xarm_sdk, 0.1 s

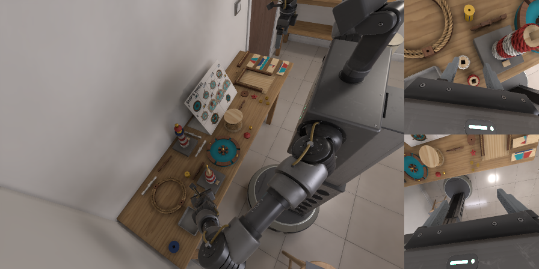R 340 -347 504, 0 0 -100, 0 -100 0, 110. L 438 416 77, 43 -33 -84, -61 -79 0, 55. Base. Camera 166 597 1118, 36 -41 -84, -87 -48 -14
right.set_servo_cartesian([339.9, -347.2, 503.5, -180.0, 0.0, 0.0])
right.set_gripper_position(850)
left.set_servo_cartesian([437.6, 416.3, 77.3, 179.8, -32.5, -37.3])
left.set_gripper_position(429)
base.move(0.0, 0.0, 0.0)

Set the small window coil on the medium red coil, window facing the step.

right.set_servo_cartesian([339.5, -347.8, 503.7, -179.9, 0.1, 0.0])
left.set_servo_cartesian([453.3, 424.1, 63.6, 180.0, -30.3, -35.1])
